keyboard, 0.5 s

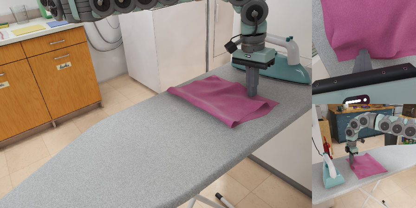R 269 407 665, 9 100 -4, -61 9 78, 0. Base. Camera 1302, -5 54 84, 100 10 0

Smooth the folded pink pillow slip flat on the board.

> a14 r37 w14 i2 j4
